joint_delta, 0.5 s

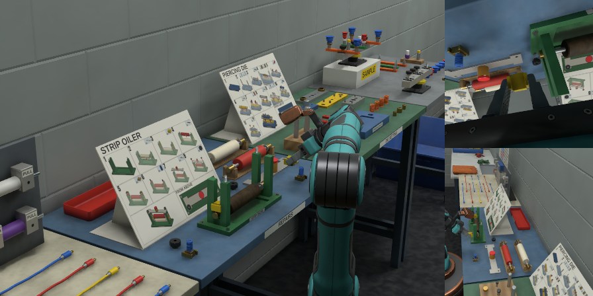R joints 84 -39 138 49 69 -83, 245 -253 942, 72 -18 -67, 25 97 0, 30. Base. Camera -168 1783 1724, 28 -90 -34, -95 -30 0

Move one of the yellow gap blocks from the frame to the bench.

R464585549550386408470 B500500500
